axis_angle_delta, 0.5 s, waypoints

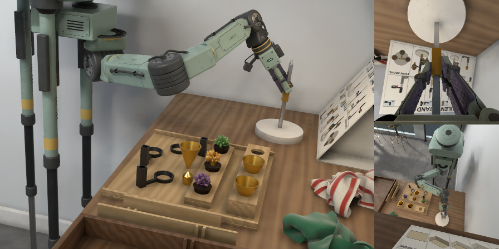R 808 110 171, 60 14 -79, -23 97 0, 18. Base. Camera 772 -1388 619, -17 91 -39, 97 22 9

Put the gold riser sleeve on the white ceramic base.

position: -0.3 0.0 -4.3; rotation: -0.02 1.00 -0.03 0.2; gripper: 0.9
base: 0.0 0.0 0.0
